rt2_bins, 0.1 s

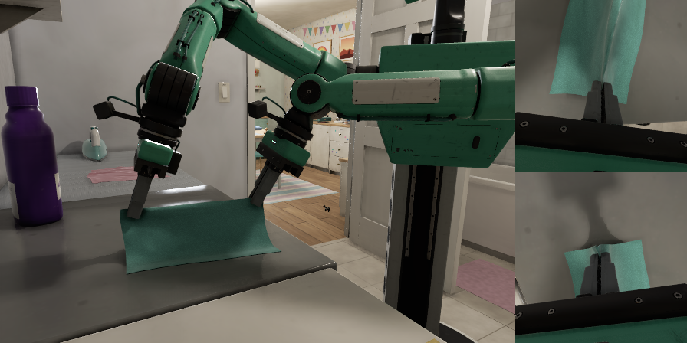R 631 -545 79, 20 -28 -94, -80 -60 0, 2. L 507 -371 80, 19 -44 -88, -79 -60 13, 2. Camera 1101 -183 260, -93 -29 -20, -30 95 0

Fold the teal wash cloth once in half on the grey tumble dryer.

0 121 123 138 128 128 128 255 121 123 138 120 137 128 255
